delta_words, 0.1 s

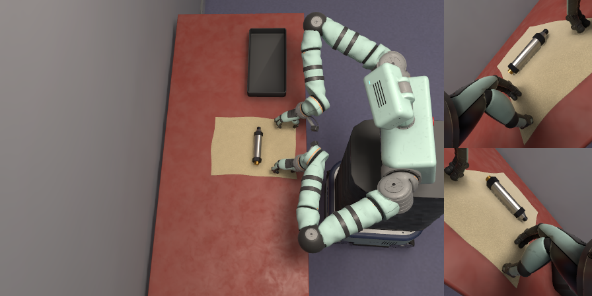R 125 1716 809, -1 100 0, -99 -1 10, 44, tips 13 11 104, 18 67 105, 4 68 105. L 106 1716 622, -1 100 0, 99 1 -10, 43, tips 12 -12 104, 17 -67 105, 3 -68 105. Base. Camera 2528, -7 92 39, 100 8 0

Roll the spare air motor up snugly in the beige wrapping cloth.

R down 5 away 1 tipaway 0 close 2t500503500i500498500m500498500 L left 1 down 5 tipaway 0 close 2t501498500i500502500m500502500 B500500500
